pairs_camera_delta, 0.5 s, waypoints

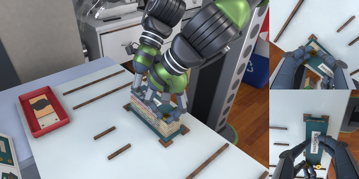R 37 7 566, 3 80 60, 69 -45 57, 20, tips 0 -19 146, 12 18 147, -12 18 146. L 81 66 491, 6 80 59, -96 -12 25, 12, tips 0 15 145, 12 -13 146, -12 -16 147. Base. Camera 446, -3 -80 -60

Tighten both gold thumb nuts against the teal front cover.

R: position x=+0 y=+0 z=+0 grip=+1 thumb thumb_x=+0 thumb_y=-1 thumb_z=+0 index index_x=+0 index_y=+0 index_z=+0 middle middle_x=+0 middle_y=+0 middle_z=+0 | L: position x=+0 y=-1 z=+1 rotation rx=+1.2 ry=+26.3 rz=+20.1 grip=-12 thumb thumb_x=+0 thumb_y=-4 thumb_z=-1 index index_x=+0 index_y=+1 index_z=+0 middle middle_x=+0 middle_y=+4 middle_z=-1 | base forward=+0 left=+0 turn_left=+0.0
